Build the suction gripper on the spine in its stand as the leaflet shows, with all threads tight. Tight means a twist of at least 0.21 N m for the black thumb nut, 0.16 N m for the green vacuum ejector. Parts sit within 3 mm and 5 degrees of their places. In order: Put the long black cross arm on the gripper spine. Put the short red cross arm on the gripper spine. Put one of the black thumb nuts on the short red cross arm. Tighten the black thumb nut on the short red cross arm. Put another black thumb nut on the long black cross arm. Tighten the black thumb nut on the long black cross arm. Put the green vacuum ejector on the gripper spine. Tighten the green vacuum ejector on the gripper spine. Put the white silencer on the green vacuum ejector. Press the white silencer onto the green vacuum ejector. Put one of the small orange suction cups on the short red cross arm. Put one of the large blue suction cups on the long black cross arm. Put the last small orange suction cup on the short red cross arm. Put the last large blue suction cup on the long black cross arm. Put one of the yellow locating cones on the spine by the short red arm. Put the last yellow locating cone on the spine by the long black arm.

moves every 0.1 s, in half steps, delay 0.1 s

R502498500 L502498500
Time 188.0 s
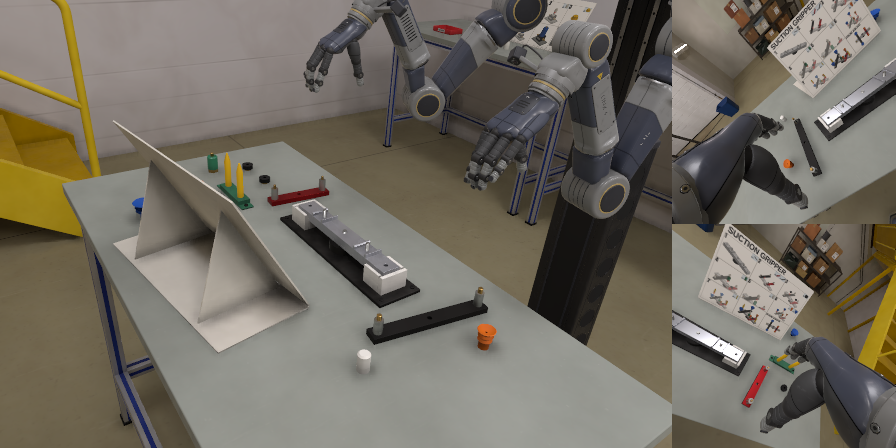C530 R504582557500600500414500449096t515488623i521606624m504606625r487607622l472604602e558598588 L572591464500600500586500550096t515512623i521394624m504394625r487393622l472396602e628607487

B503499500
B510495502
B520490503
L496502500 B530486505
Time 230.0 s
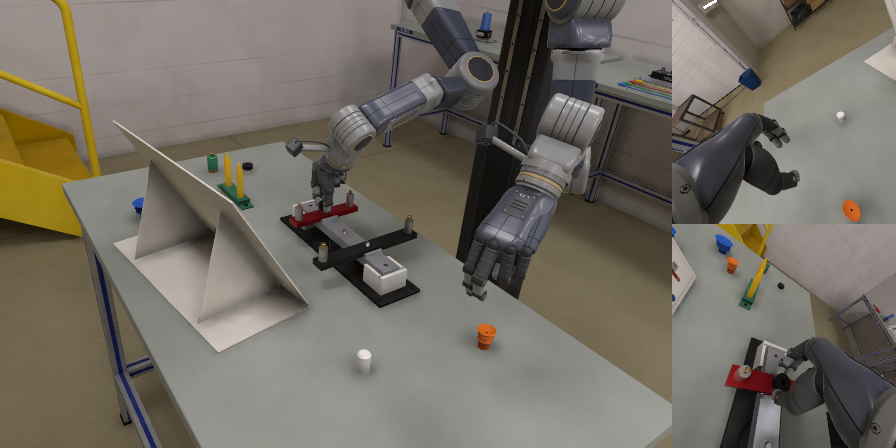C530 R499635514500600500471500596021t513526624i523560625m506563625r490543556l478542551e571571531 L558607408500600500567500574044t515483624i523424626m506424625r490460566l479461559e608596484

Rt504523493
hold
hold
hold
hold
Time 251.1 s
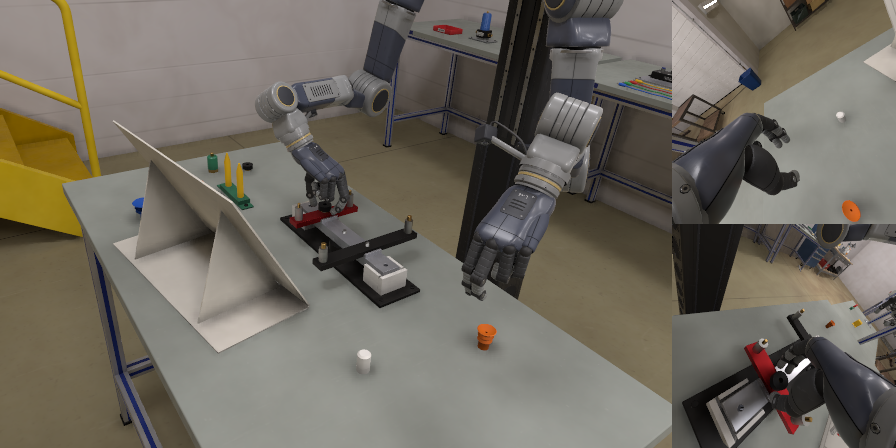C530 R500636513499600500597500477037t515521624i524573625m506572625r490540566l478539560e517591576 L558607408500600500567500574044t515483624i523424626m506424625r490460566l479461559e608595484

R502500506502390500500
R502500504500392500500
R502500502500390500500e437452456
R500500502500390500500e433444462
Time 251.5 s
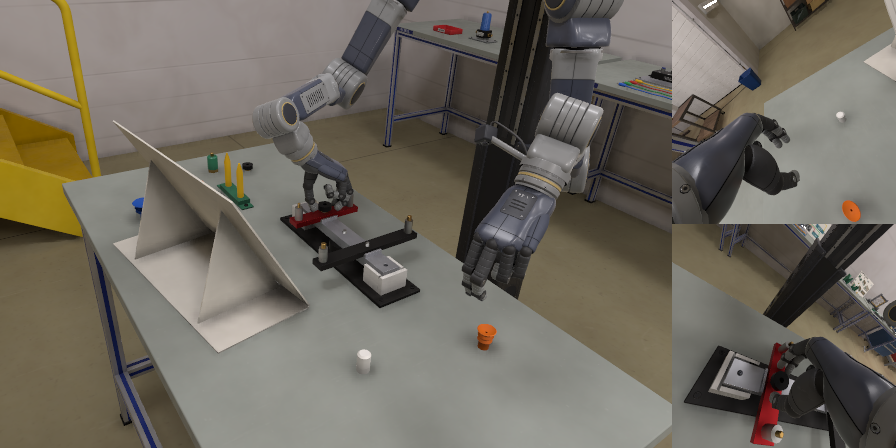C530 R500636513500600499588500547037t515521624i524573625m506572625r490540566l478539560e507585568 L558607408500600500567500574044t515483624i523424626m506424625r490460566l479461559e608595484

R498498504500400500500e445448467
R500498504500416500500e457452473
R502500504500444500500e469464479
R502500504502476500500
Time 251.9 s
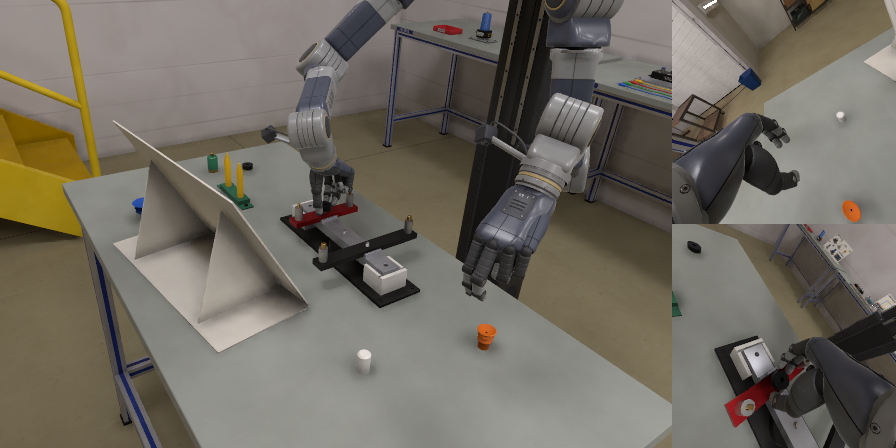C530 R499636513500600500534500594037t515521624i524573625m506572625r490540566l478539560e494572560 L558607408500600500567500574044t515483624i523424626m506424625r490460566l479461559e608595484

hold
R500498502500500498500
hold
hold
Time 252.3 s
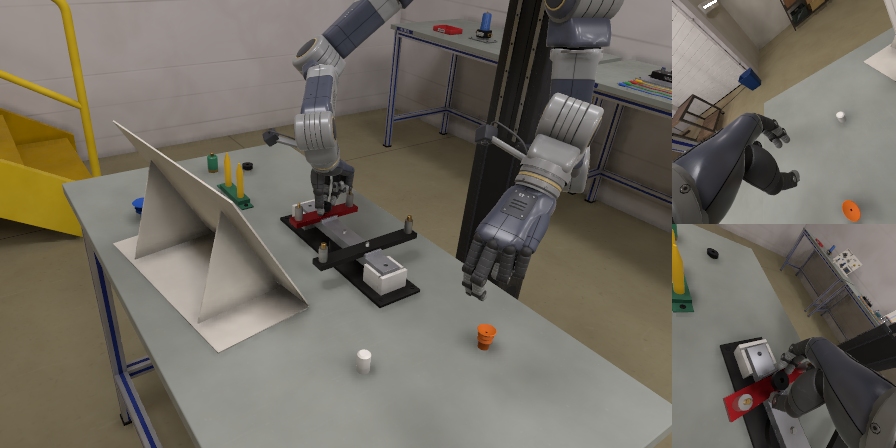C530 R499636513500600500531500595037t515521624i524573625m506572625r490540566l478539560e493572559 L558607408500600500567500574044t515483624i523424626m506424625r490460566l479461559e608595484

R504500502500502500500t500505500i499495500m501495500
R504500504500504500500e494494500
R502500504500506502500t500504500i500495500m500495500e490490500
R500500502498506502500t500504500i500495500m500494500e490490500
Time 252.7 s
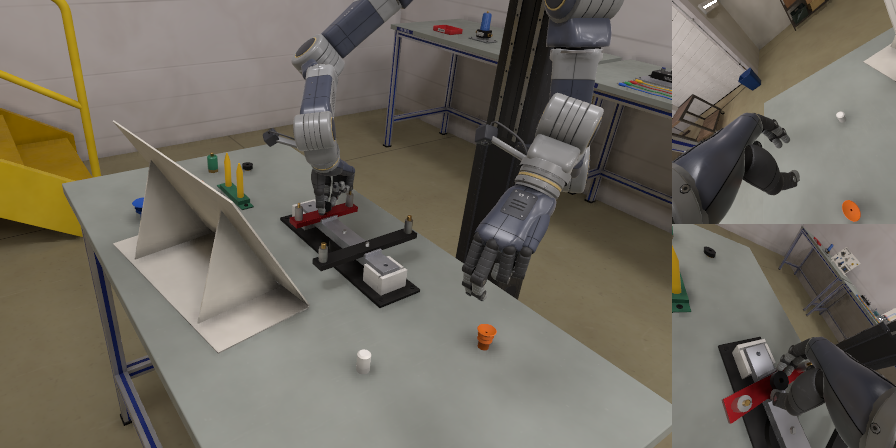C530 R500636513500600500533500594028t515525624i523568625m507568625r490540566l478539560e493571559 L558607408500600500567500574044t515483624i523424626m506424625r490460566l479461559e608596484

R500498502500506500500t500499500i500495500m500495500e492490498
R500498502500510500500i500495500m500494500e490490498
R500500502500532500500t501505499i500498499m500498499e486488506
R500498502498558500500t501514497i499495498m499494497r500500497l501500498
